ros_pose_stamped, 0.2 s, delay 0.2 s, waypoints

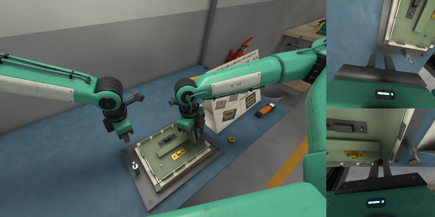R 389 -188 949, -27 -22 -94, 63 -78 0, 14. L 428 79 973, 0 0 -100, -92 -40 0, 24. Base. Head -10 45. Camera 135 -15 1399, 69 -12 -71, -17 -98 0
right_pose: {position: {x: 0.3887, y: -0.1883, z: 0.9493}, orientation: {x: 0.929, y: 0.326, z: -0.166, w: 0.058}}
right_gripper: {position: 0.0144}
left_pose: {position: {x: 0.4278, y: 0.0791, z: 0.9726}, orientation: {x: 0.836, y: -0.549, z: 0.001, w: 0.000}}
left_gripper: {position: 0.0238}
base: {forward: 0.0000, left: 0.0000, turn_left: 0.000}
head: {pan: -0.176, tilt: 0.786}

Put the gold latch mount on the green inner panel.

right_pose: {position: {x: 0.3881, y: -0.1880, z: 0.9417}, orientation: {x: 0.929, y: 0.325, z: -0.167, w: 0.057}}
right_gripper: {position: 0.0002}
left_pose: {position: {x: 0.4281, y: 0.0793, z: 0.9725}, orientation: {x: 0.836, y: -0.549, z: 0.001, w: 0.000}}
base: {forward: -0.0001, left: 0.0005, turn_left: 0.000}
head: {pan: -0.175, tilt: 0.786}
